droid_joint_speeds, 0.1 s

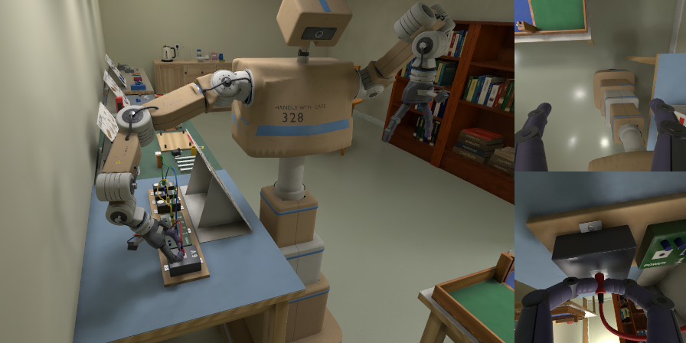R joints 36 73 -63 64 -72 36 -96, 244 -468 57, -1 63 -78, -98 14 13, 6, tips 0 -11 129, 0 11 130. L joints 138 10 -111 86 -84 47 -111, 380 152 417, 0 0 -100, 0 -100 0, 126, tips 0 75 146, 0 -74 147. Torso joints 594. Base. Camera 1051 -572 705, -84 34 -43, 36 93 4

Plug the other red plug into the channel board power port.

[0.00, 0.00, 0.00, 0.00, 0.00, 0.00, 0.00, 1.00, 0.000, 0.000, 0.000, 0.000, 0.000, 0.000, 0.00, 0.00, 0.00, 0.00, 0.00, 0.00, 0.00, 0.00, 0.000, 0.000, 0.000, 0.000, 0.000, 0.000, 0.000, 0.000, 0.000, 0.00]
